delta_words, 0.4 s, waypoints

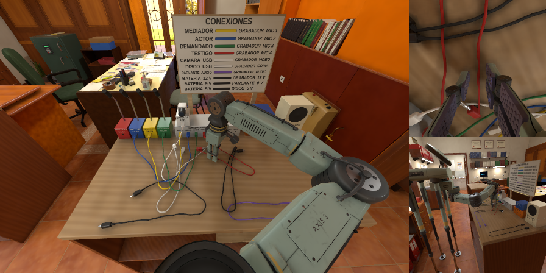R 42 479 430, -4 100 2, -53 0 -85, 26. Base. Head 0 41. Camera 508, 0 66 75, 100 0 0

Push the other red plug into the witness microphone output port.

R down 8 tipaway 0
